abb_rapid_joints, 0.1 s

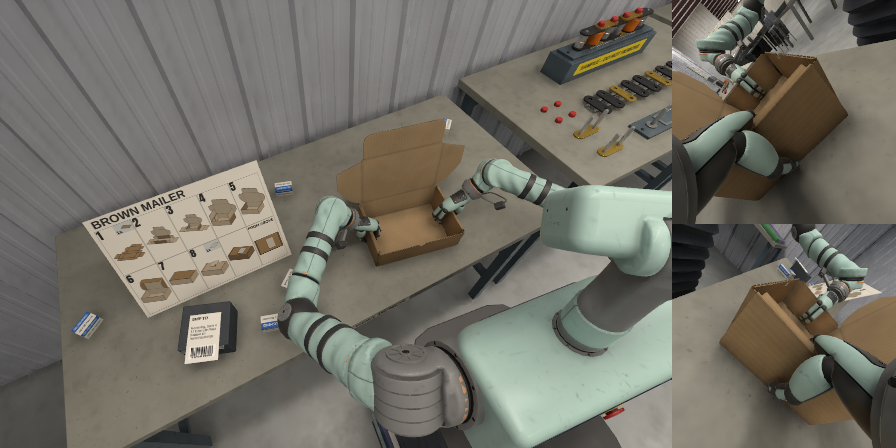R joints 42 48 -37 94 112 -77 -30, 479 -154 24, 1 9 -100, 9 99 9, 12, tips 13 27 104, 18 51 104, 3 52 104. L joints 49 35 -37 81 111 -88 -34, 501 91 19, 0 -7 -100, 8 99 -7, 6, tips 12 -29 104, 17 -47 104, 4 -47 103. Torso joints 232. Base. Camera 26 354 896, 53 -18 -83, -35 -94 -2
T_ROB_R: MoveAbsJ [42.3,48.2,-37.4,93.6,111.6,-76.6,-30.4], vmax, fine, tool0;
T_ROB_R: g_MoveTo 12.0;
T_ROB_R: Set_thumb [12.5,27.2,103.7];
T_ROB_R: Set_index [17.7,51.3,104.2];
T_ROB_R: Set_middle [3.1,52.3,104.2];
T_ROB_L: MoveAbsJ [49.3,34.5,-37.0,81.5,111.4,-87.6,-33.9], vmax, fine, tool0;
T_ROB_L: g_MoveTo 5.8;
T_ROB_L: Set_thumb [12.3,-28.6,104.1];
T_ROB_L: Set_index [17.4,-46.7,103.6];
T_ROB_L: Set_middle [3.7,-47.3,102.6];
Set_torso [232.4];
Set_base [0.0,0.0,0.0];

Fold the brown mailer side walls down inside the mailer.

T_ROB_R: MoveAbsJ [42.3,48.0,-37.3,93.2,111.8,-76.6,-30.8], vmax, fine, tool0;
T_ROB_R: g_MoveTo 0.2;
T_ROB_R: Set_thumb [12.9,31.2,102.7];
T_ROB_R: Set_index [17.5,49.8,104.0];
T_ROB_R: Set_middle [3.1,51.9,104.1];
T_ROB_L: MoveAbsJ [48.2,33.6,-36.6,79.6,111.2,-86.8,-36.6], vmax, fine, tool0;
T_ROB_L: g_MoveTo 0.2;
T_ROB_L: Set_thumb [12.5,-37.2,101.9];
T_ROB_L: Set_index [17.5,-47.9,103.6];
T_ROB_L: Set_middle [3.7,-47.8,103.2];
Set_base [-0.1,0.1,0.0];
